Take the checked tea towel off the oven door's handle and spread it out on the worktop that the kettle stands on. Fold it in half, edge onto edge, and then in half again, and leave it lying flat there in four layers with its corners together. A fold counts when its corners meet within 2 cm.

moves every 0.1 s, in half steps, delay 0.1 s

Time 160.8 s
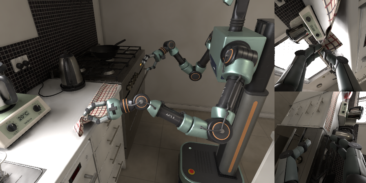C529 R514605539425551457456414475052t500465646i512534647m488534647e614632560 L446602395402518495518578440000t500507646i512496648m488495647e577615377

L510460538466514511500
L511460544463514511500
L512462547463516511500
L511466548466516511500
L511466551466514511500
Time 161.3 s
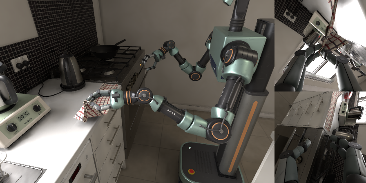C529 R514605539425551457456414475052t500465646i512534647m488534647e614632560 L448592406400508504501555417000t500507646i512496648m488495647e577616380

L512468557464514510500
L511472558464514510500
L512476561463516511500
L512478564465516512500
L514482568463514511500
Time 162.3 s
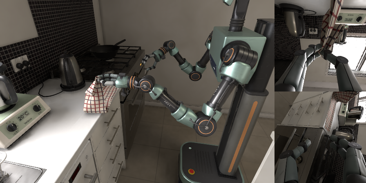C529 R514605539425551457456414475052t500465646i512534647m488534647e614632560 L454584442404501529471493405000t500507646i512496648m488495647e573626403

L512510581467524499500
L512514581467524499500
L513522584468526497500
L511526583468526497500
L511532580470524499500
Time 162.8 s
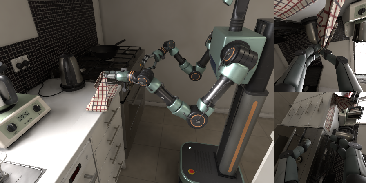C529 R514605539425551457456414475052t500465646i512534647m488534647e614632560 L457590465413514548451467420000t500507646i512496648m488495647e570627420

L511536580470524499500
L512542578469526496500
L510546577471528492500
L509550576472528491500
L508552571474526492500
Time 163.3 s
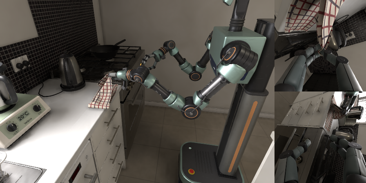C529 R514605539425551457456414475052t500465646i512534647m488534647e614632560 L459602486427532560433451445000t500507646i512497648m488495647e568625435

L507542558478522493500
L506530538485516494500
L503514517
hold
hold
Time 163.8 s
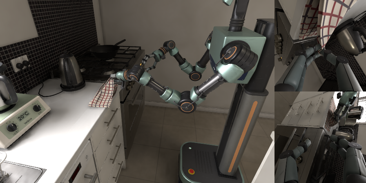C529 R514605539425551457456414475052t500465646i512534647m488534647e614632560 L460610495436542564425448459000t500507646i512497648m488495647e566622442

hold
hold
hold
L502498497
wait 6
L501496498
hold
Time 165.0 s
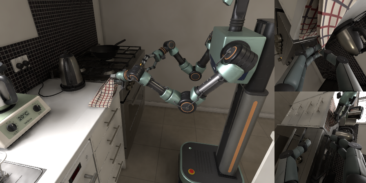C529 R514605539425551457456414475052t500465646i512534647m488534647e614632560 L460609495436542564425448459000t500507646i512497648m488495647e566622441

hold
hold
hold
hold
hold
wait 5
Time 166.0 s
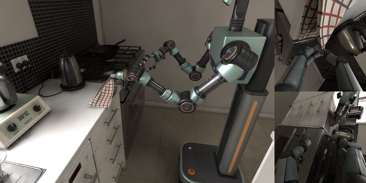C529 R514605539425551457456414475052t500465646i512534647m488534647e614632560 L460609495436542564425448459000t500506646i512497648m488495647e566622441

hold
hold
hold
hold
hold
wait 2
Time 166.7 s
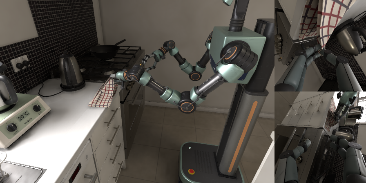C529 R514605539425551457456414475052t500465646i512534647m488534647e614632560 L460609495436542564425448459000t500506646i512497648m488495647e566622441

hold
hold
hold
hold
hold
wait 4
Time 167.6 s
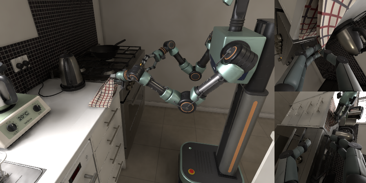C529 R514605539425551457456414475052t500465646i512534647m488534647e614632560 L460609495436542564425448459000t500506646i512497648m488495647e566622441

hold
hold
hold
hold
hold
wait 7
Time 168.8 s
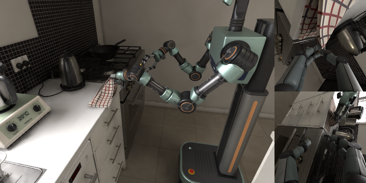C529 R514605539425551457456414475052t500465646i512534647m488534647e614632560 L460609495436542564425448459000t500506646i512497648m488495647e566622441

hold
hold
hold
hold
hold
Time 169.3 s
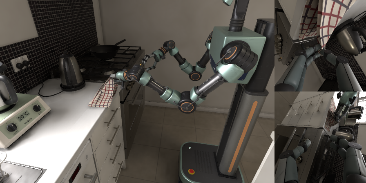C529 R514605539425551457456414475052t500465646i512534647m488534647e614632560 L460609495436542564425448459000t500506646i512497648m488495647e566622441

hold
hold
hold
hold
hold
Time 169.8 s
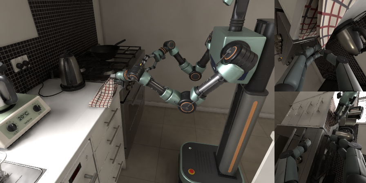C529 R514605539425551457456414475052t500465646i512534647m488534647e614632560 L460609495436542564425448459000t500506646i512497648m488495647e566622441

hold
hold
hold
hold
hold
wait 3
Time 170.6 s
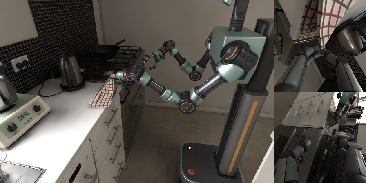C529 R514605539425551457456414475052t500465646i512534647m488534647e614632560 L460609495436542564425448459000t500506646i512497648m488495647e566622441

hold
hold
hold
hold
hold
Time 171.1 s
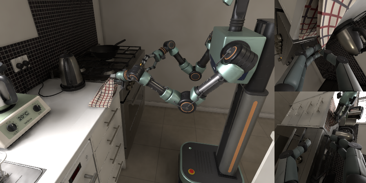C529 R514605539425551457456414475052t500465646i512534647m488534647e614632560 L460609495436542564425448459000t500506646i512497648m488495647e566622441

hold
hold
hold
hold
hold
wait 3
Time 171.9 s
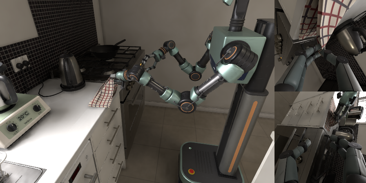C529 R514605539425551457456414475052t500465646i512534647m488534647e614632560 L460609495436542564425448459000t500506646i512497648m488495647e566622441

hold
hold
hold
hold
hold
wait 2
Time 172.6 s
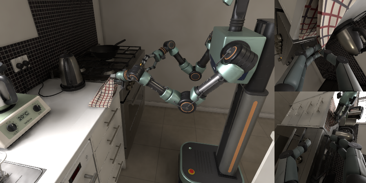C529 R514605539425551457456414475052t500465646i512534647m488534647e614632560 L460609495436542564425448459000t500506646i512497648m488495647e566622441

hold
hold
hold
hold
hold
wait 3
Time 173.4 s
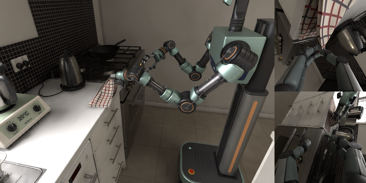C529 R514605539425551457456414475052t500465646i512534647m488534647e614632560 L460609495436542564425448459000t500506646i512497648m488495647e566622441

hold
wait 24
L502506504
L503516509498502499500
L503526517497506498500
L503532521497508498500
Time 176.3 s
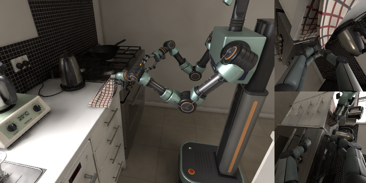C529 R515605539425551457456414475052t500465646i512534647m488534647e614632560 L460613497437543565424448461000t500506646i512497648m488495647e566622442

L504534527498508499500
L506530531498508499500
L507524532497508498500
L507516532497506498500
L505510525497504498500
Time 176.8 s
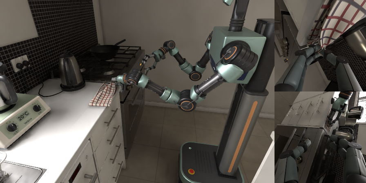C529 R514605539425551457456414475052t500465646i512534647m488534647e614632560 L461620504442546568421449467000t500506646i512497648m488495647e567621446

L503506517498504499500
L503502507
hold
hold
hold
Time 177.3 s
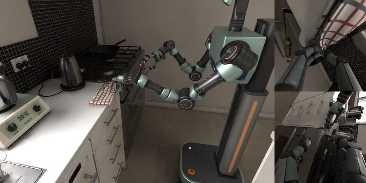C529 R514605539425551457456414475052t500465646i512534647m488534647e614632560 L461622507444547569420449469000t500506646i512497648m488495647e567621447

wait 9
L503498499
hold
hold
hold
hold
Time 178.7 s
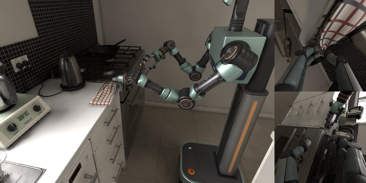C529 R515605539425551457456414475052t500465646i512534647m488534647e614632560 L461622507444547569420449469000t500506646i512497648m488495647e567621447

hold
hold
hold
hold
hold
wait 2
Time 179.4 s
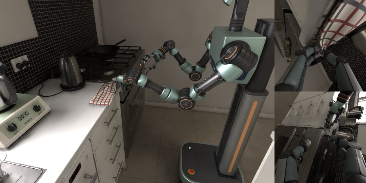C529 R514605539425551457456414475052t500465646i512534647m488534647e614632560 L461622507444547569420449469000t500506646i512497648m488495647e567621448

hold
hold
hold
hold
hold
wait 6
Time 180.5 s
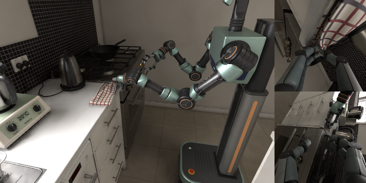C529 R514605539425551457456414475052t500465646i512534647m488534647e614632560 L461622507444547569420449469000t500506646i512497648m488495647e567621448

hold
hold
hold
hold
hold
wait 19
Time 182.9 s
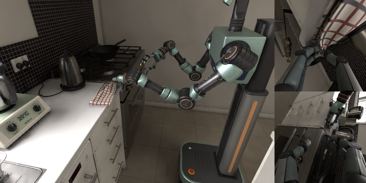C529 R514605539425551457456414475052t500465646i512534647m488534647e614632560 L461622507444547569420449469000t500506646i512497648m488495647e567621448

hold
hold
hold
hold
hold
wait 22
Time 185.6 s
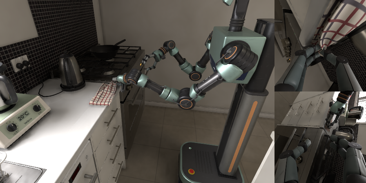C529 R514605539425551457456414475052t500465646i512534647m488534647e614632560 L461622507444547569420449469000t500506646i512497648m488495647e567621448

hold
hold
hold
hold
hold
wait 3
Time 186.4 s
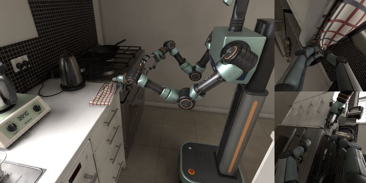C529 R514605539425551457456414475052t500465646i512534647m488534647e614632560 L461622507444547569420449469000t500506646i512497648m488495647e567621448

hold
hold
hold
hold
hold
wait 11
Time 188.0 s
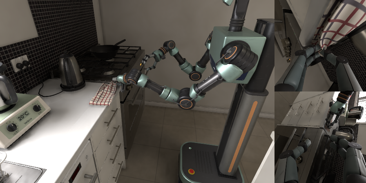C529 R514605539425551457456414475052t500465646i512534647m488534647e614632560 L461622507444547569420449469000t500506646i512497648m488495647e567621448

hold
L501496498
L496482495502498501500
L487464491504496505500
L475444488503494509500
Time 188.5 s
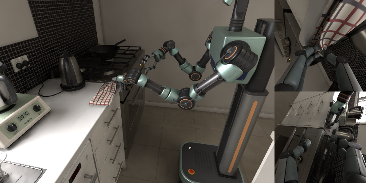C529 R514605539425551457456414475052t500465646i512534647m488534647e614632560 L461619507443546568420449468000t500506646i512496648m488495647e566620447

L464432490503492514500
L451436498504490515500
L444446508504490515500
L452464511504492512500
L467476509502494508500
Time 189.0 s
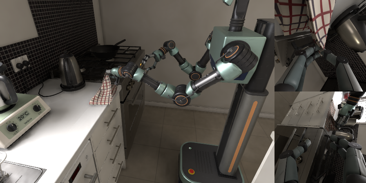C529 R514605539425551457456414475052t500465646i512534647m488534647e614632560 L448605507433536565430441461000t500506646i512497648m488495647e557613448

L485488504
hold
L501498498
L501498498502500501500
hold
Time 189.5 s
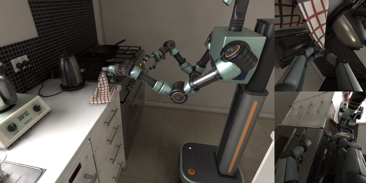C529 R515605539425551457456414475052t500465646i512534647m488534647e615632560 L445602508431534564432440459000t500506646i512497648m488495647e556611449

hold
hold
L504498498
hold
hold
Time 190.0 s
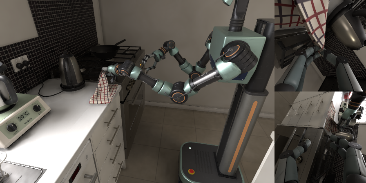C529 R515605539425551457456414475052t500465646i512534647m488534647e615632560 L445603508431534564432439459000t500506646i512496648m488495647e556611449

hold
hold
hold
hold
hold
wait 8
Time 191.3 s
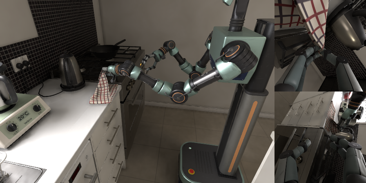C529 R514605539425551457456414475052t500465646i512534647m488534647e615632560 L445603508431534564432439459000t500506646i512496648m488495647e556611449

hold
hold
hold
hold
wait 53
L503504499
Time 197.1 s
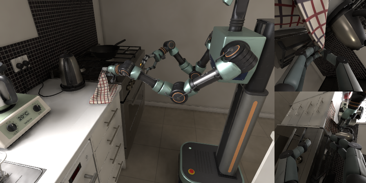C529 R514605539425551457456414475052t500465646i512534647m488534647e615632560 L445603508431534564432439459000t500506646i512496648m488495647e556611449

L504512501499502497500
L508522503499506497500
L512526503499508497500
L518532502499508497500
L523532501499508497500
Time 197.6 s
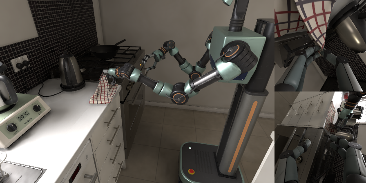C529 R514605539425551457456414475052t500465646i512534647m488534647e614632560 L447609509435536567429441462000t500506646i512496648m488495647e557613448

L529534500499508497500
L533530501499506497500
L537528499499506497500
L538526497499506497500
L537522496499504497500
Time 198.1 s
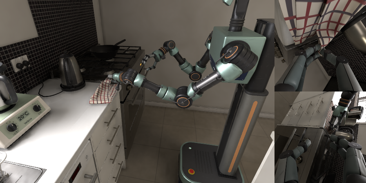C529 R515605539425551457456414475052t500465646i512534647m488534647e614632560 L455618509440538571425443467000t500506646i512496648m488495647e564619447

L534520496499504497500
L529514496
L519506496
L511504498
hold
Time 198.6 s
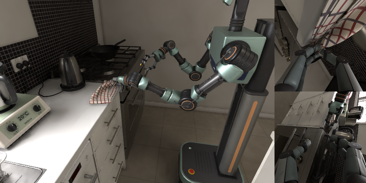C529 R515605539425551457456414475052t500465646i512534647m488534647e614632560 L461621508442539571424443468000t500506646i512496648m488495647e569622446

hold
hold
hold
hold
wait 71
L497480493502498501500
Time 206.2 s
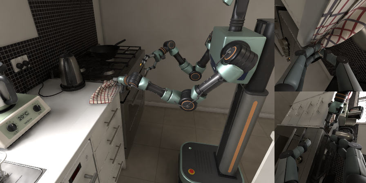C529 R514605539425551457456414475052t500465646i512534647m488534647e614632560 L461621508442539572424443469000t500506646i512496648m488495648e569622446

L495460487504494501500
L490436476507490500500
L486418467510486500500
L487406459514482500500
L490408457517480500500
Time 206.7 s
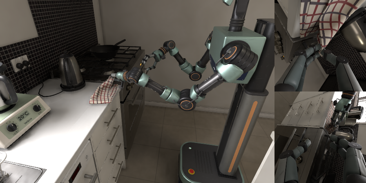C529 R514605539425551457456414475052t500465646i512534647m488534647e614632560 L458607502436534568427446459000t500506646i512496648m488495648e565621445

L492412451522478500500
L497414444523478501500
L498420436524476500500
L497428430526476501500
L496438425528474502500
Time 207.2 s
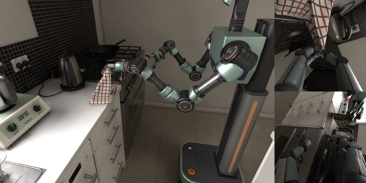C529 R515605539425551457456414475052t500465646i512534647m488534647e614632560 L456585488423522560438457435000t500506646i512496648m488495648e563621438

L495450422528474502500
L493466418528474502500
L493488415525476502500
L492510409522478500500
L492526409520480499500
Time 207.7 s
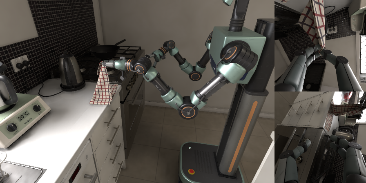C529 R514605539425551457456414475052t500465646i512534647m488534647e614632560 L454576466411508544455474414000t500506646i512496648m488495647e565624423

L492528427514484500500
L494522452509490501500
L499512477
L502504494501498498500
L503498499
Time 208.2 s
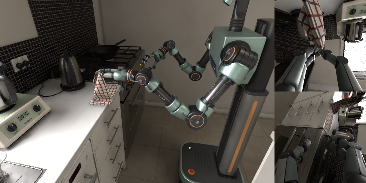C529 R514605539425551457456414475052t500465646i512534647m488534647e614632560 L452582452407505536464483409000t500506646i512496648m488495647e568625412

L503496499500498500500
hold
hold
hold
hold
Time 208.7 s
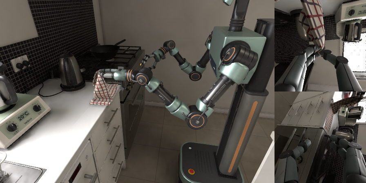C529 R514605539425551457456414475052t500465646i512534647m488534647e614632560 L452582452407505535464483408000t500506646i512496648m488495647e568625413

L502498501
L503498502
hold
hold
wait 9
L500490483504498501500
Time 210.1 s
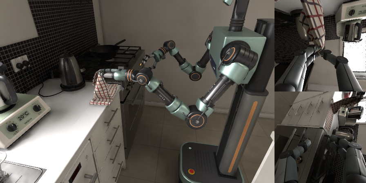C529 R514605539425551457456414475052t500465646i512534647m488534647e614632560 L452582452407505535464483408000t500506645i512496648m488495647e568625413

L498480464512496501500
L496468439519492501500
L495462419524488500500
L497466406528486498500
L502478402529484496500
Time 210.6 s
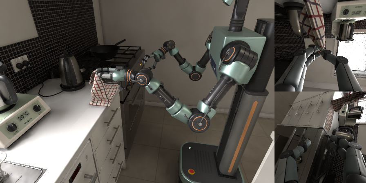C529 R514605539425551457456414475052t500465646i512534647m488534647e614632560 L450575438404501529471497404000t500506645i512496648m488495647e568620396

L505494404531482494500
L503508410533482494500
L500524418534484492500
L498536428534486489500
L496534446527488492500
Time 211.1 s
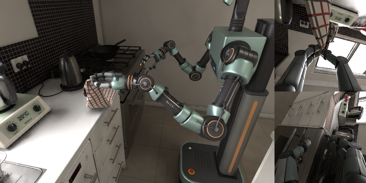C529 R515605539425551457456414475052t500465646i512534647m488534647e614632560 L450578414401501515485526405000t500506645i512496648m488495647e574613377

L496524466519490494500
L499514484
hold
hold
hold
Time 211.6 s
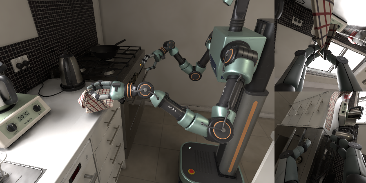C529 R514605539425551457456414475052t500465646i512534647m488534647e614632560 L449583407401503510492537408000t500506645i512496648m488495647e576612375

hold
hold
L503496502
hold
hold
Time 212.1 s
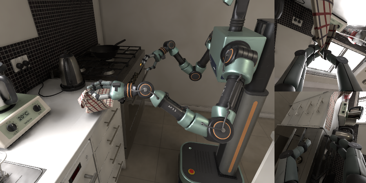C529 R514605539425551457456414475052t500465646i512534647m488534647e614632560 L449582407401503510492537408000t500506645i512496648m488495647e576612375

hold
hold
hold
hold
hold
hold
